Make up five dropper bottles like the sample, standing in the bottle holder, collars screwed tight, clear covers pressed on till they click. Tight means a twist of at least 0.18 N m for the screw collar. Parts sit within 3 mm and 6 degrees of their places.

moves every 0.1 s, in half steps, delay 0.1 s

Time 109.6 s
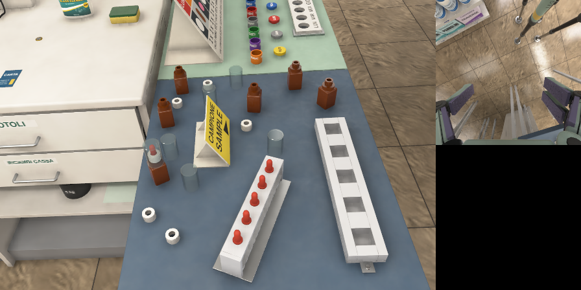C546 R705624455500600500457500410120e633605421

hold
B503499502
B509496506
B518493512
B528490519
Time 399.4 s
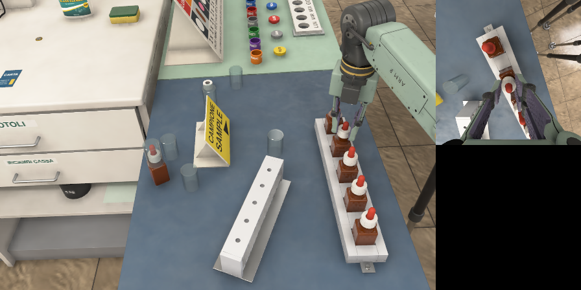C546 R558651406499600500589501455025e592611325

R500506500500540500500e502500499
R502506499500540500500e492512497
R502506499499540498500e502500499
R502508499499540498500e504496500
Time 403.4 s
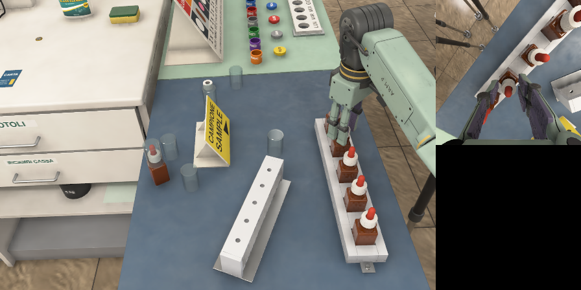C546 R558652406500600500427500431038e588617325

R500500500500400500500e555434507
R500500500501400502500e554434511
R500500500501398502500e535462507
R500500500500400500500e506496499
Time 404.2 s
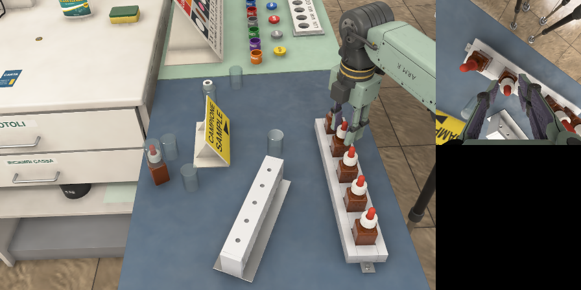C546 R558652406500600500555500416038e600601327

R498500501500400500500e497502499
R500500500500402500500e495506498
R501500502500398500500e495504498
R500500500500400500500e503494501
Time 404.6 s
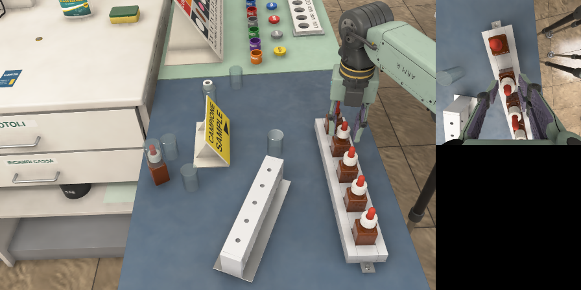C546 R558652406500600500599500486038e600602327

R500500500500398500500e501498502
R500498500500400500500e500502500
R500500500500400500500e498502501
R500500500498400501500e501498502
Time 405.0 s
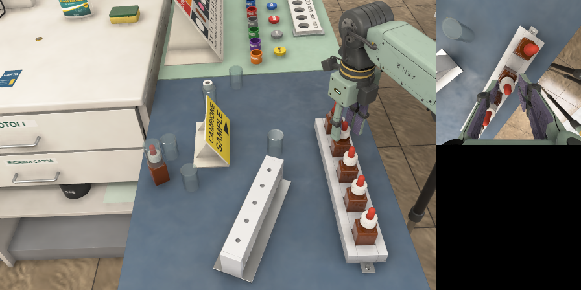C546 R558652406500600500582500558038e600601327

R500500500500398500500e496504500
R500500500500400500500e500500500
R500500500500398500500e505494502
R502500499500398500500e504498500
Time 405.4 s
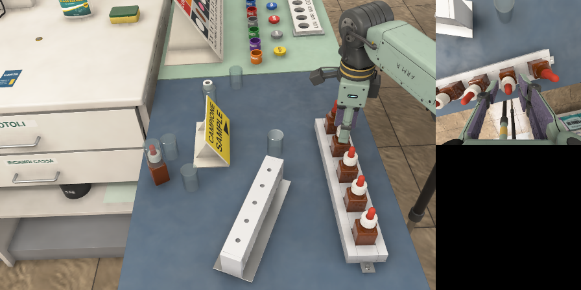C546 R558652406500600500520500598038e599601327

R500500500500398500500e496506497
R500502500500398500500e496504497
R500502500500400500500e504496500
R500500500500400500500e503498501
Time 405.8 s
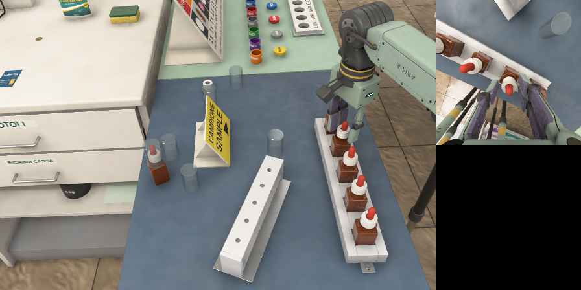C546 R558652406500600500446500584038e600601327

R500500500500400500500e500500500
R500500500500402500500e505494502
R500500500500418500500e508492503
R500500500500438500500e501500502
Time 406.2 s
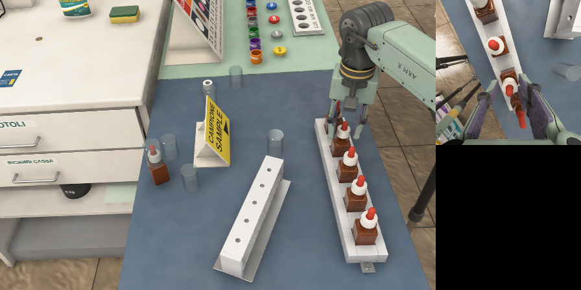C546 R558652406500600500406500533038e601600327

R498500501500466500500e497502499
Re497502499
R500500500
hold
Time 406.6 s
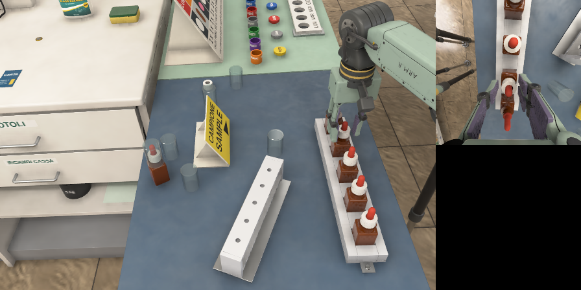C546 R558653406500600500400500496038e601600327

R500500500500500500485
R500500500
hold
hold
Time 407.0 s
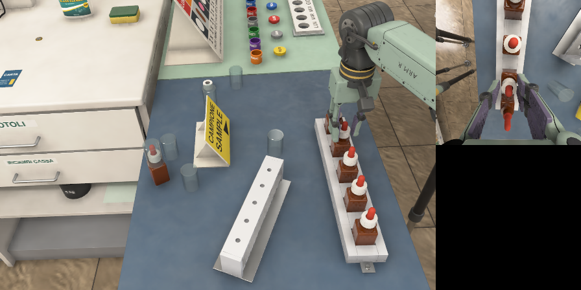C546 R558652406500600500400500496029e601600327

hold
R500500500500500500497
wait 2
R500500500500516500500
R500500500500534500500
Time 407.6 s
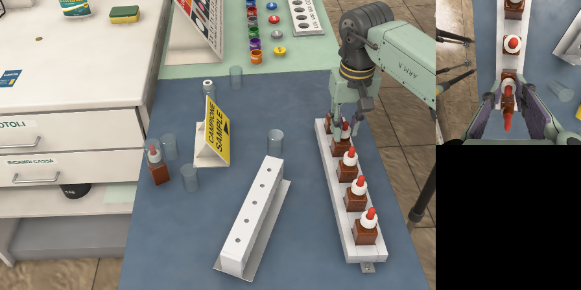C546 R558652406500600500400500497025e601600327

R500500500500540500500
R502500499500538500500
R502500499500538500500
R500500500499540498500e473530495
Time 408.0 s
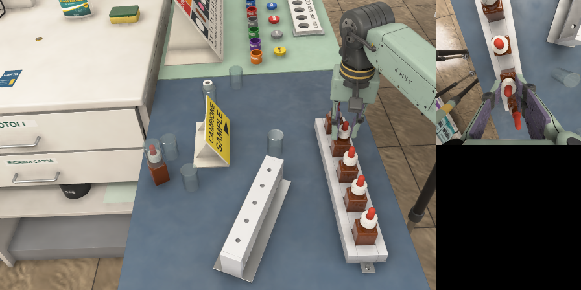C546 R558652406500600500403500526025e597605326

R500500500499540498500e471530496
R500498500499540498500e474528497
R500500500500538500500e487514500
R500500500500538500500e504496500
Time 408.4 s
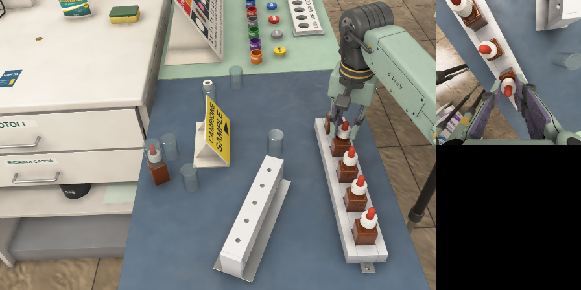C546 R557652406500600500416500554025e592612325

R500500500499538498500e502496499
R500500500499538498500e502496499
R500500500500538500500e506492499
R502500499500538500500e499502498
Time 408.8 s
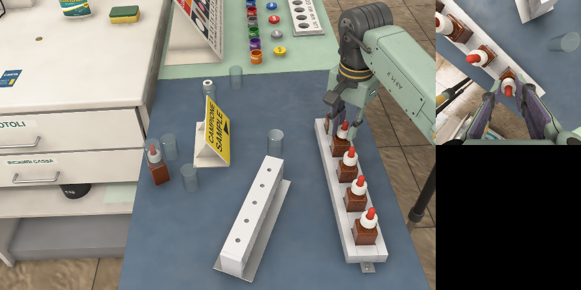C546 R557652406500600500435500576025e592611325

R502500499500538500500e495508498
R500500500499540498500e504494500
R500500500499540498500e501496502
R500500500500538500500e491510500
